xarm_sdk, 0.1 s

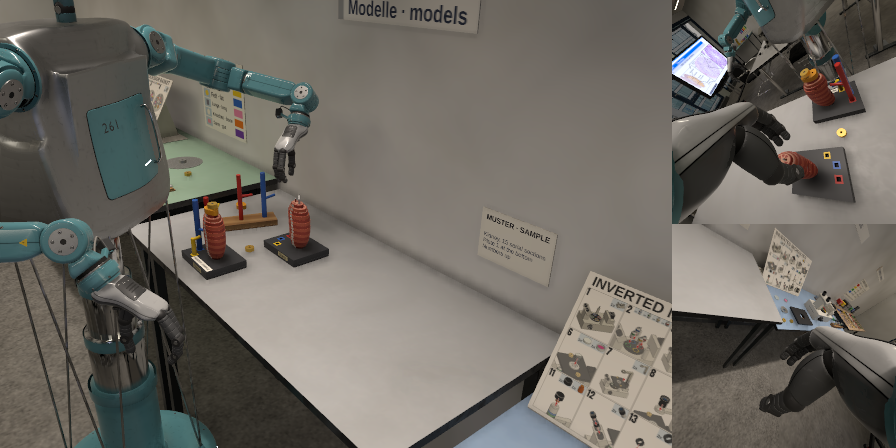R 367 -370 176, 1 0 -100, 100 0 1, 65, tips 15 7 125, 21 87 126, 4 87 125. L 342 391 223, 0 0 -100, 12 99 0, 44, tips 15 -17 125, 21 -76 126, 4 -77 126. Base. Camera 851 -1048 750, -22 89 -41, 97 25 0
right.set_servo_cartesian([367.1, -369.9, 176.0, 179.2, -0.2, 90.1])
right.set_gripper_position(580)
right.move_thumb(15.1, 6.7, 124.8)
right.move_index(21.0, 87.2, 125.6)
right.move_middle(4.2, 87.2, 125.3)
left.set_servo_cartesian([341.8, 391.0, 223.1, 179.8, 0.2, 173.0])
left.set_gripper_position(393)
left.move_thumb(14.8, -17.3, 124.8)
left.move_index(21.4, -76.5, 125.7)
left.move_middle(4.4, -76.8, 125.8)
base.move(0.0, 0.0, 0.0)

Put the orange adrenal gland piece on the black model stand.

right.set_gripper_position(579)
right.move_thumb(15.2, 7.3, 124.8)
right.move_index(21.0, 86.5, 125.7)
right.move_middle(4.1, 87.0, 125.3)
left.set_servo_cartesian([330.2, 403.5, 224.4, 180.3, 0.3, 182.4])
left.set_gripper_position(399)
left.move_thumb(14.8, -17.4, 124.8)
left.move_index(21.4, -76.6, 125.7)
left.move_middle(4.4, -76.9, 125.8)
